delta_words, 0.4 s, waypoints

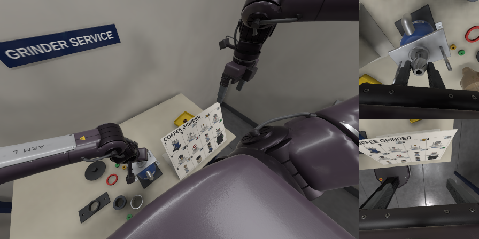R 192 287 366, 0 100 0, 79 0 62, 110. L -193 566 218, -4 97 23, -99 0 -15, 33. Base. Camera 751, 0 77 64, 100 0 0

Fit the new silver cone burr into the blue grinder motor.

L left 1 down 24 near 1 tipaway 0 close 32 B500500500
